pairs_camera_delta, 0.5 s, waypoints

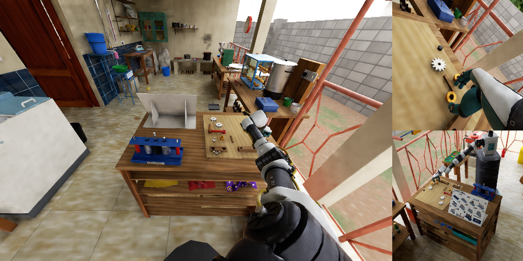R 414 47 878, -3 78 62, 87 -29 41, 44, tips 15 17 124, 24 76 125, 6 76 125, -10 40 66, -21 39 60. Base. Head -40 36. Camera 1432, 3 -79 -62

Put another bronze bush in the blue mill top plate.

position x=-1 y=+22 z=+14 rotation rx=+0.4 ry=-0.3 rz=+0.4 grip=+1 thumb thumb_x=+0 thumb_y=+0 thumb_z=+0 index index_x=+0 index_y=+0 index_z=+1 middle middle_x=+0 middle_y=+0 middle_z=+0 ring ring_x=+0 ring_y=+0 ring_z=+0 little little_x=+0 little_y=+0 little_z=+0 | base forward=+0 left=+0 turn_left=+0.0
